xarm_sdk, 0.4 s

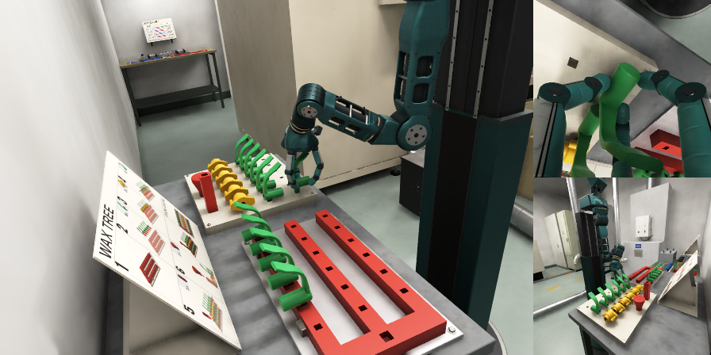R 345 -130 913, 7 4 -100, -1 100 4, 35, tips 0 -23 154, 24 14 154, -23 13 155. Base. Camera 688 685 1369, -26 -86 -44, -93 34 -13
arm.set_servo_cartesian([344.5, -130.5, 912.9, 177.9, 4.2, -179.8])
arm.set_gripper_position(201)
arm.move_thumb(0.0, -23.3, 154.0)
arm.move_index(23.6, 13.6, 154.4)
arm.move_middle(-23.3, 13.5, 155.3)
base.move(0.0, 0.0, 0.0)

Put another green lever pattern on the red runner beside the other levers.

arm.set_servo_cartesian([349.6, -142.1, 965.1, 176.9, 12.2, -185.1])
arm.set_gripper_position(117)
arm.move_thumb(0.0, -7.0, 147.3)
arm.move_index(17.0, 9.9, 152.1)
arm.move_middle(-17.4, 9.5, 153.2)
